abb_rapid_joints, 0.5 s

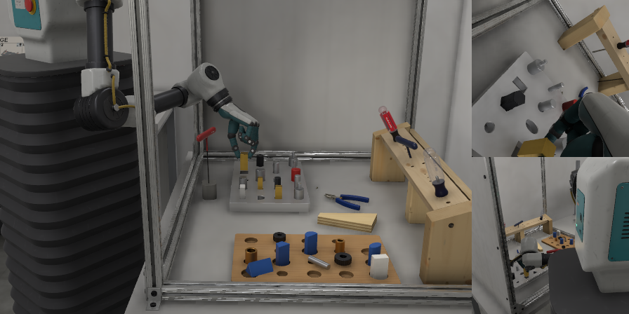R joints -21 14 116 -25 -83 51, 268 -391 858, -20 -17 -96, 66 -75 -1, 6, tips 16 33 124, 16 62 125, 7 45 63, -10 43 56, -22 41 51. Torso joints 439. Base. Camera -757 -1332 1315, 69 65 -32, 69 -73 -1
MoveAbsJ [-21.1,14.4,115.8,-24.6,-83.3,50.9], vmax, fine, tool0;
g_MoveTo 5.7;
Set_thumb [15.9,33.0,124.4];
Set_index [15.6,62.3,125.3];
Set_middle [6.6,45.1,62.6];
Set_ring [-10.0,43.4,55.6];
Set_little [-21.7,41.5,50.7];
Set_torso [438.8];
Set_base [0.0,0.0,0.0];

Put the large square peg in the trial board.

MoveAbsJ [-21.0,14.2,114.9,-24.8,-82.5,51.1], vmax, fine, tool0;
g_MoveTo 0.0;
Set_thumb [17.4,50.8,118.4];
Set_index [18.2,45.5,119.6];
Set_ring [-10.1,43.6,55.5];
Set_little [-21.1,41.0,51.0];
